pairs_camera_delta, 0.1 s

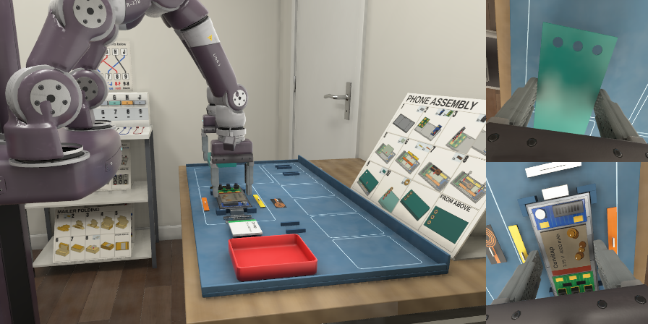R -26 69 962, 1 98 22, -99 5 -16, 70. L -69 -18 1186, 0 97 22, 99 -4 16, 75. Base. Camera 324, -1 -97 -22

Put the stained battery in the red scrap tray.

R: position x=-1 y=+5 z=+1 grip=-6 | L: position x=+0 y=+0 z=+0 rotation rx=+0.1 ry=+0.0 rz=+0.0 grip=-10 | base forward=+0 left=+0 turn_left=+0.0
